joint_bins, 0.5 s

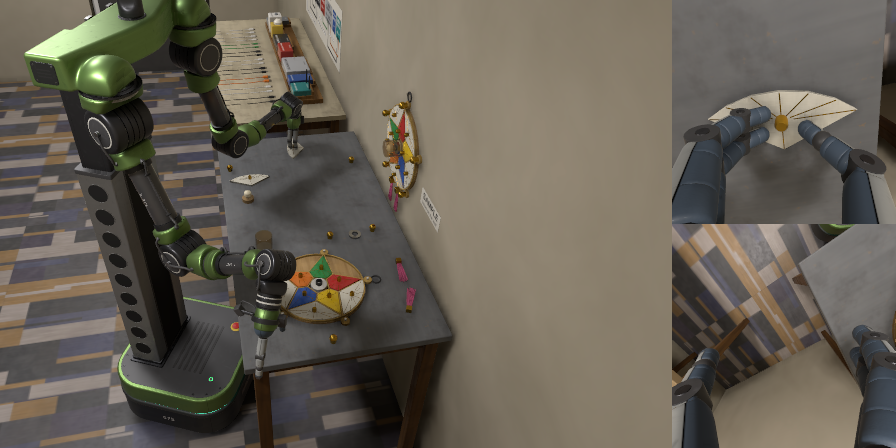R joints 20 18 101 -38 -101 -123, 520 -449 973, 0 0 -100, 0 100 0, 126, tips 0 -75 146, 12 74 147, -12 74 147. L joints 68 11 86 -20 -62 -148, 241 711 830, 0 0 -100, -12 99 0, 27, tips 0 23 145, 12 -21 146, -12 -22 146. Torso joints 668. Base. Camera 839 -1263 2110, -15 75 -64, 97 23 4

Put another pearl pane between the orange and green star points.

128 128 128 128 128 128 255 128 128 128 128 128 128 128 128 128 128 128 128 128 128 128 37 128 124 128 128 132 128 128 131 128 128 128 128 128
